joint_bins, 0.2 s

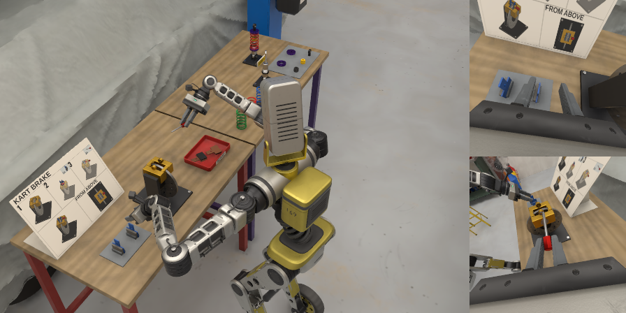R joints 79 10 -36 53 95 -91 127, 573 4 284, -4 83 -56, 100 5 0, 16. L joints 93 91 -101 124 -136 53 62, 464 412 130, 72 16 -67, 21 -98 0, 46. Torso joints 378. Base. Camera -709 1066 1597, 50 -54 -68, -74 -67 -2

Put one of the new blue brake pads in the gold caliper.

129 119 126 119 126 131 123 1 121 127 124 117 122 114 128 106 128 128 128 128
